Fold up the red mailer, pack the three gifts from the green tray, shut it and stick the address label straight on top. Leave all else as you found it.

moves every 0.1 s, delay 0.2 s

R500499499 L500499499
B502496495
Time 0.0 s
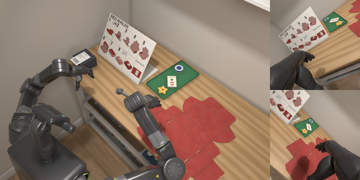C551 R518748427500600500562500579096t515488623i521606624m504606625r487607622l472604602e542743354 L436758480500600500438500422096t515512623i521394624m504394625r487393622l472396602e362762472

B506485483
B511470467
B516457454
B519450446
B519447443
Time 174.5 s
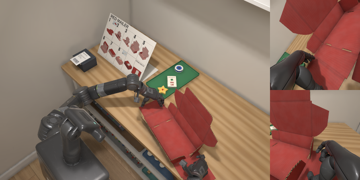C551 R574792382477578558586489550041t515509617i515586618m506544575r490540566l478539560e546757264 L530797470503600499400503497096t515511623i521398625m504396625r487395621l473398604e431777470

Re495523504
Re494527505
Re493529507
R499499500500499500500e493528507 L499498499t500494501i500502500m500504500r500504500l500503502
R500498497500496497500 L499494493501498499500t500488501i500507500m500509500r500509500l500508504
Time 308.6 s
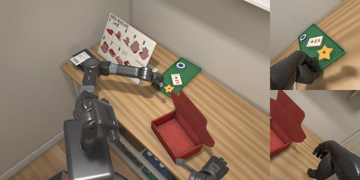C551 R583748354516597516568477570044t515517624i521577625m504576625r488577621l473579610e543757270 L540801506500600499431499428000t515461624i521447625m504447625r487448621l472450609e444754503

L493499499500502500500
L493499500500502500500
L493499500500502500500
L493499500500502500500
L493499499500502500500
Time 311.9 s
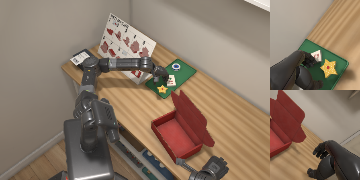C551 R583748354516597516568477570044t515517624i521577625m504576625r488577621l473579610e543757270 L546792511497600507406499466064t515494625i521413626m504417626r488415622l472412610e448754503

L525501512503515500500i500499500l499496499
L524504513502513500500
L519506513501510500500
L513507509501506500500
L506509504501503499500
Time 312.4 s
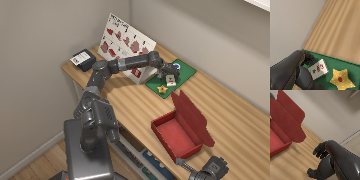C551 R583748354516597516568477570044t515517624i521577625m504576625r488577621l473579610e543757270 L559793518498599511400499491078t515500625i521407625m504407626r488406621l472405607e461759501

L501511500
L498511500500500500500
L499509499e499500500
L499508499
L499504500
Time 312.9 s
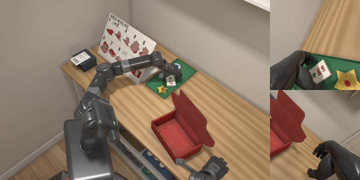C551 R583748354516597516568477570044t515517624i521577625m504576625r488577621l473579610e543757270 L562798520499599512400500495078t515500625i521407625m504407626r488406621l472405607e462761501

hold
hold
Lt500499500i500502500m500501500r500502500
Lt500496500i500506500m500505500r500505500l501503501
hold
Lt500496500i500506500m500505500r500505500
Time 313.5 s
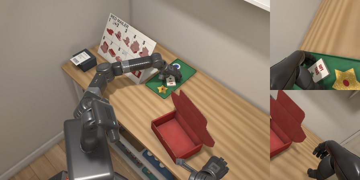C551 R583748354516597516568477570044t515517624i521577625m504576625r488577621l473579610e543757270 L562801520499599512400500495076t515499625i521409625m504408626r488408621l472406607e462760501

Lt500496500i500506500m500505500r500505500l500506501
Lt500496500i500506500m500505500r500505500l500508501
Lt500496500i500506500m500505500r500505500l500508501
Lt500496500i500505500m500505500r500505500l500506500
Lt500496500i500505500m500505500r500505500l500505500
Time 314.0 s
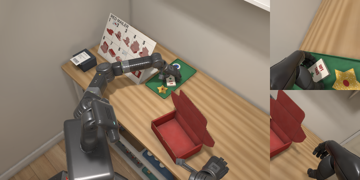C551 R583748354516597516568477570044t515517624i521577625m504576625r488577621l473579610e543757270 L562801520499599512400500495061t515493625i521417625m504417626r488416621l473415609e462760501

Lt500496500i500505500m500506500r500505500l500505500
Lt500496500i500505500m500506500r500505500l500505500
Lt500501500i500505500m500501499r500505500l500505500
Lt500497500i500501500m500501499r500505500
Lt500489499i500503500m500502499
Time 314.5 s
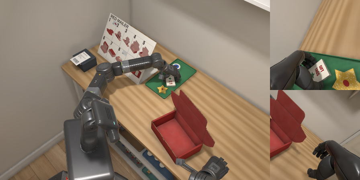C551 R583748354516597516568477570044t515517624i521577625m504576625r488577621l473579610e543757270 L562801520499599512400500495054t515491625i521422625m504422626r488423622l473423609e462760501

Lt500481498i500506499m500504499r500501500
Lt500480498i500507499m500505499r500502500
Lt500480498i500509499m500507499l500501500
Li500510499l500502500
Lr500503499
hold
